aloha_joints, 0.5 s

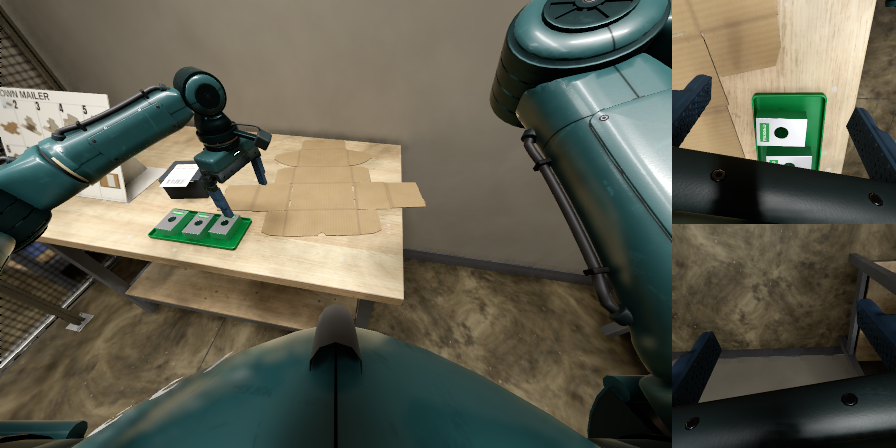R joints 109 -11 67 126 59 99 58, 198 -448 273, 0 0 -100, 0 100 0, 110. L joints 80 41 -70 91 85 -102 115, 504 204 145, -1 -6 -100, -92 40 -1, 110. Torso joints 342. Base. Head 0 47. Camera 109 0 470, 68 0 -73, 0 -100 0
[1.405, 0.713, -1.219, 1.583, 1.491, -1.778, 2.005, 1.00, 1.905, -0.192, 1.172, 2.207, 1.029, 1.720, 1.016, 1.00, 0.342, 0.000, 0.000, 0.000, -0.001, 0.819]

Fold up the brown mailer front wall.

[1.296, 0.759, -1.147, 1.601, 1.406, -1.788, 2.174, 1.00, 1.904, -0.192, 1.172, 2.207, 1.029, 1.720, 1.017, 1.00, 0.342, 0.000, 0.000, 0.000, 0.000, 0.816]
